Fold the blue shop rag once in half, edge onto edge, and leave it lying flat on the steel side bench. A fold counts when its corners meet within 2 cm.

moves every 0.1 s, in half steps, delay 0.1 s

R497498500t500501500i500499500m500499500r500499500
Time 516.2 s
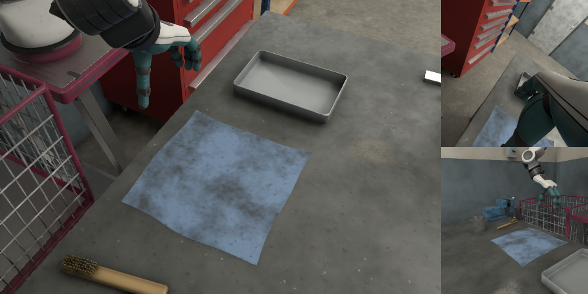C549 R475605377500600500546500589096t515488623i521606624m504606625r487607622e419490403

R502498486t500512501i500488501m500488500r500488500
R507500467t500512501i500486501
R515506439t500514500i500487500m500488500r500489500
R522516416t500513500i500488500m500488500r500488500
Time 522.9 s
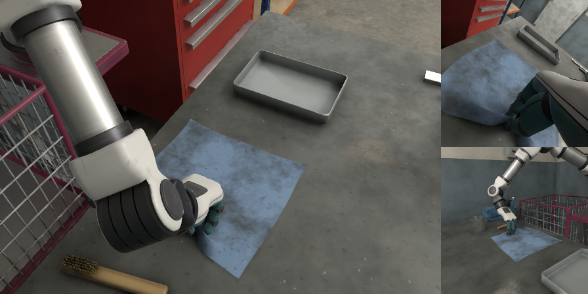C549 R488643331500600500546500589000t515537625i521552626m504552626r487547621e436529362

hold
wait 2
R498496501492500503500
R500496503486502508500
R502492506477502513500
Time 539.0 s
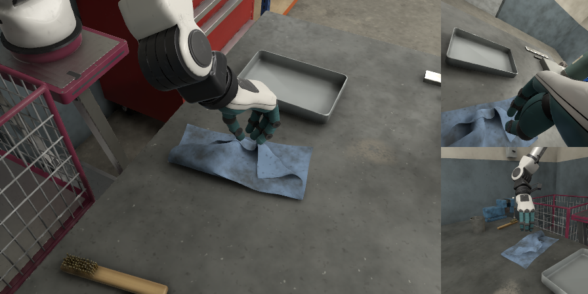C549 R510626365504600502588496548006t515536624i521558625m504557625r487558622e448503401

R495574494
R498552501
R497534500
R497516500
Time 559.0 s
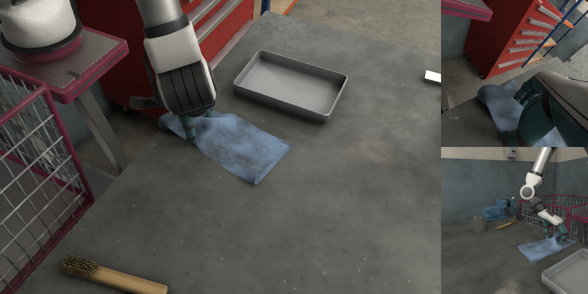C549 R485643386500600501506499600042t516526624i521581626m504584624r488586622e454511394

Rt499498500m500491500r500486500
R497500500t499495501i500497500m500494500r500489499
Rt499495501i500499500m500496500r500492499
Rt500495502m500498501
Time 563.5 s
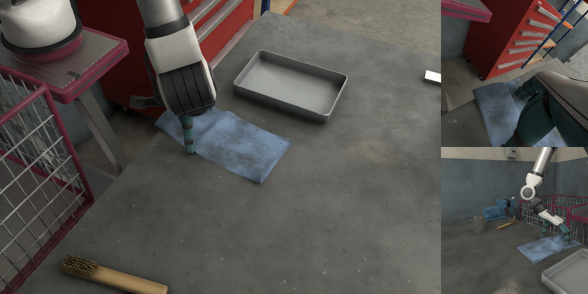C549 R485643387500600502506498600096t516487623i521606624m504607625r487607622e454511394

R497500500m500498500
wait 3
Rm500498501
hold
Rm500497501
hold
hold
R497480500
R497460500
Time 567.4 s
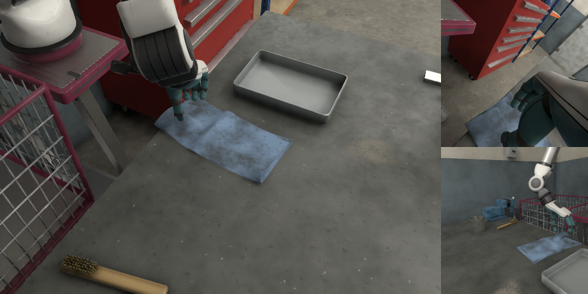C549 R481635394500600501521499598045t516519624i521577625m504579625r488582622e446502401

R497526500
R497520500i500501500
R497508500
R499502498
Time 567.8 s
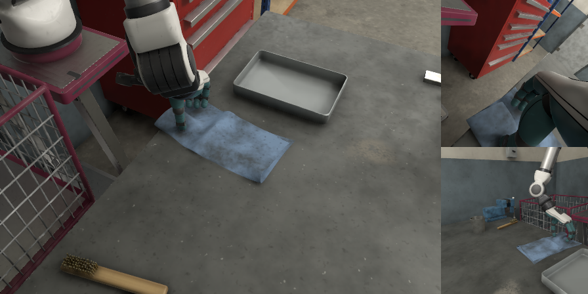C549 R482641394500600501521499598053t515513624i521580626m504581625r488582622e449505398

hold
hold
R497498500
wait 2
R497500500
hold
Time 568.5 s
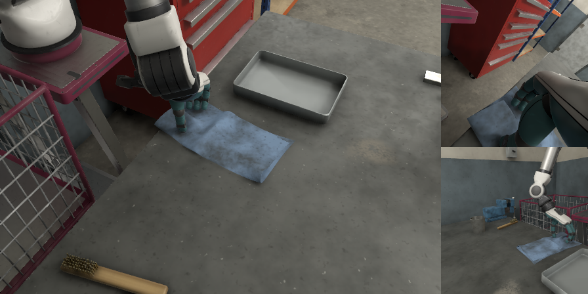C549 R482642394500600501521499598053t515513624i521581626m504581625r488582622e450506397

R497500500
hold
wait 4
R499500498502500499500
hold
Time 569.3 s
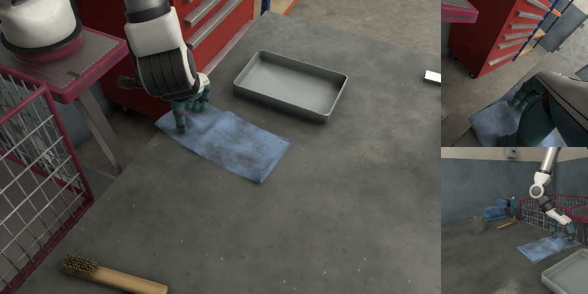C549 R482642394500600501521499598053t515513624i521581626m504581625r488582622e450506397

hold
R497500500
Ri500500499
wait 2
Rt500492500i500507500m500508500r500507500
R498500501t500479499i500516501m500521500r500516500
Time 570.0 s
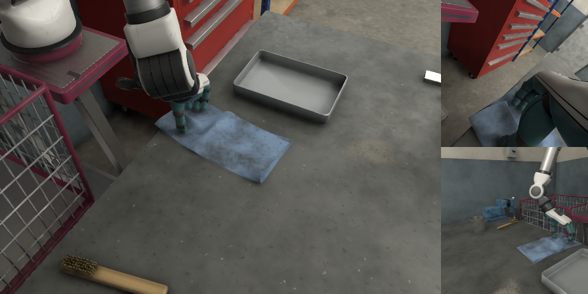C549 R482642394500600501521499598053t515513624i521581625m504581625r488582622e450506397

R499498506502500499500t500476499i500515501m500523500
R499498506t500479498i500509500m500518499r500509500
R498500507t500494499m500510499
R499498506t500504501m500499500
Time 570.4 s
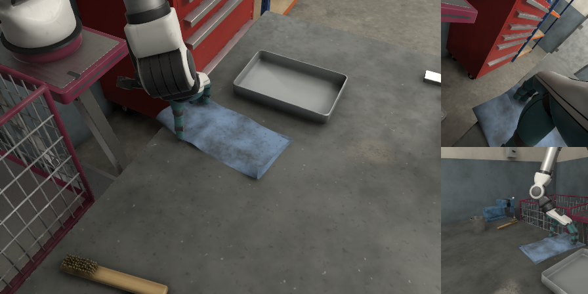C549 R482643395501600502521498598096t515488623i521598626m504605625r488598622e450506397

R501498507t500507502m500493501
R501498507t500507502i500498500m500497501r500497500
R499500508t500513502i500493501m500497501
R499500508t501521503i500489502m500496501
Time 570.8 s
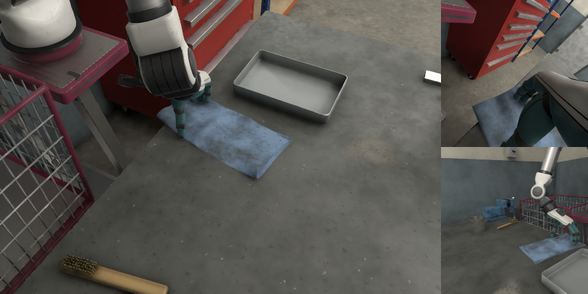C549 R482643397501600502521498598091t515494625i521596626m504602625r488597622e450506397

R499500508t501519502i500490501m500495501
R498500507t501512500i500494500m500497500r500498500
R499500506t500504500i500498500
R498500504t500498499i500501499r500497500
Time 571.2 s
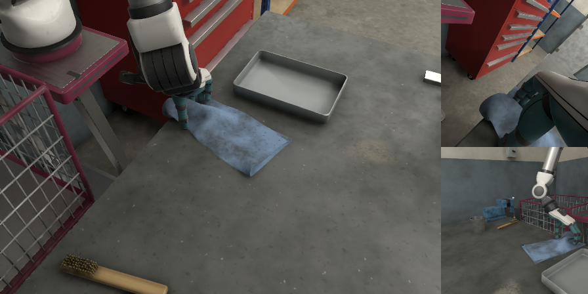C549 R483642398501600502521498598065t515512627i521586627m504597626r488594622e450506398

Rt500495499r500496500
Rt500494499i500503500
Rt500495499i500501500m500499500r500497500
Rt500496499r500497500
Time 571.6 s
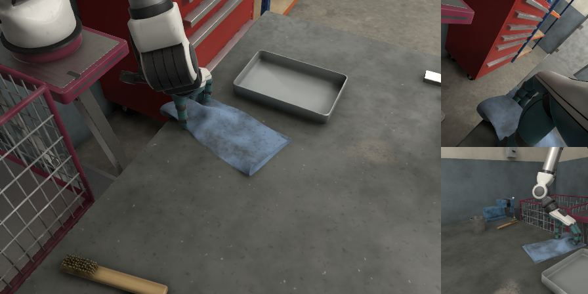C549 R483642399501600502521498598071t515507626i521589626m504597626r488591622e450506398

Rt500497499i500500499
hold
Rr500499500
R497496500t500501500i500499500m500498500r500499500
R497486500t500510500i500494500m500495499
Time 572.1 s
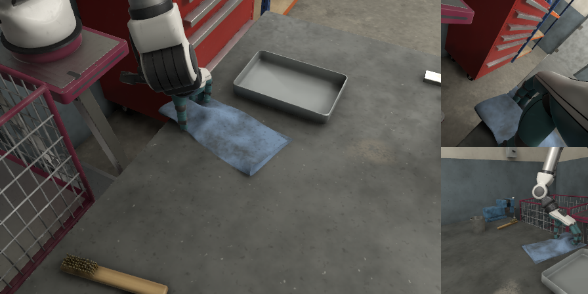C549 R483643399501600502521498598075t515503624i521589625m504597626r488588622e450506398

R499470498t501522499i500487500m500492500r500499500
R503452495500502500500t502534495i500481498m500488499r500497500
R511436491500506500500t500498500i501500500m500499500
R514448489500508500500i500507500m500495500r500496500
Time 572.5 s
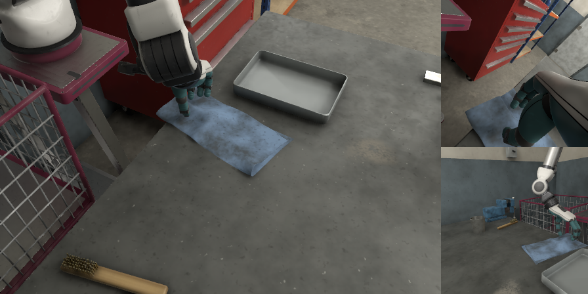C549 R483636398501600502522498598034t516530622i521572624m504586625r488586622e448503401

Rt499485502i500507501m500494501r500496500
R500494497t499494500i500503500m500495500r500498500
Rt500498500i500501500
hold
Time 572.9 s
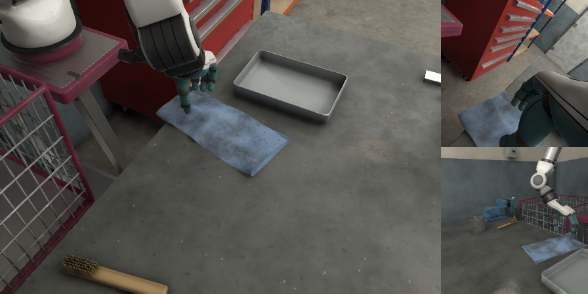C549 R485631397501600502524498597054t515513625i521581625m504582625r488582622e445500403

hold
R503498495500508500500
R513498490500518500500
R523498484500526500500
R529498479500530500500
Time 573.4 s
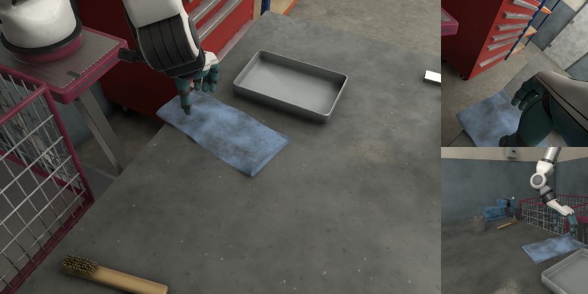C549 R486631396501600502530498595055t515512625i521582625m504582625r488582622e445500403

R536498474500534500500
R542498472500534500500
R552502466499532498500
R560506460499526498500
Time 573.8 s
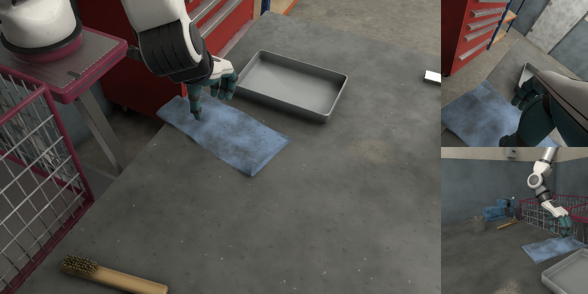C549 R494631392500600502551498586055t515512625i521582625m504582625r488582622e446501402

R565512456499518498500
R564518459
R546530471
R525538483500500500500
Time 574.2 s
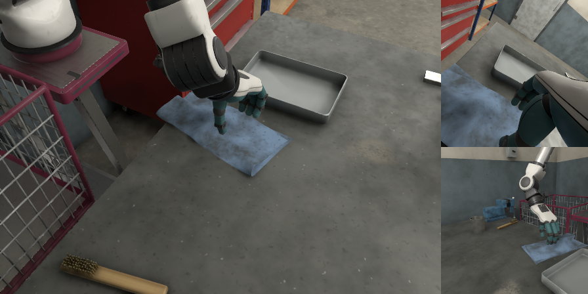C549 R507634383501600501562499579055t515512625i521582625m504582625r488582622e452507399

R507536492
R500526497
hold
R497502500
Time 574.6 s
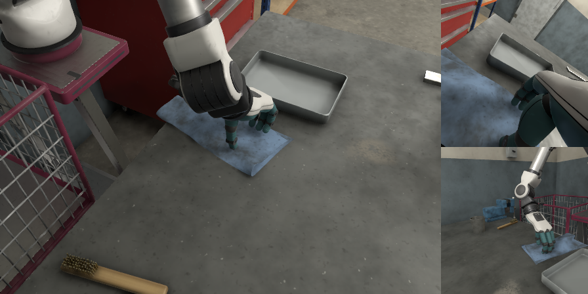C549 R511642381500600501562499579055t515512625i521582625m504582625r488582622e457513395

hold
hold
R497498500
R497500500
hold
R499500498
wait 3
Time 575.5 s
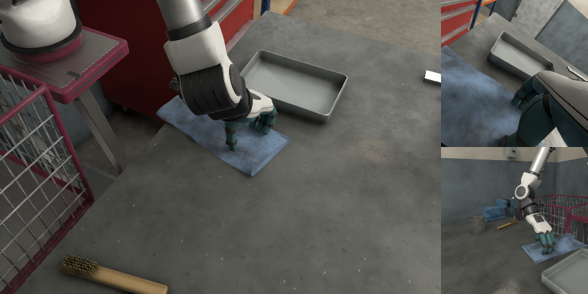C549 R511642381500600501562499579055t516512625i521582625m504582625r488582622e457513394

Rt499499500
R499500496m500500501
R506500488500498500500
R513500477
R521500468500496500500
R526500462t499500499
